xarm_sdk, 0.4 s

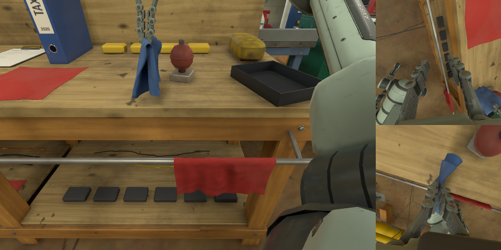R 566 -346 1021, 11 11 -99, -67 -73 -16, 3. L 651 103 1047, 24 -24 -94, 66 -67 35, 44. Camera 130 -62 1107, 58 -58 -58, -70 -71 0
right.set_servo_cartesian([565.5, -346.2, 1021.3, -171.1, -0.5, -42.5])
right.set_gripper_position(20)
left.set_servo_cartesian([651.1, 102.8, 1047.2, 159.8, -0.2, 44.7])
left.set_gripper_position(323)

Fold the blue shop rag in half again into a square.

right.set_servo_cartesian([521.9, -388.4, 995.8, -164.5, -0.1, -41.9])
right.set_gripper_position(0)
left.set_servo_cartesian([651.0, 102.9, 1047.2, 159.8, -0.2, 44.7])
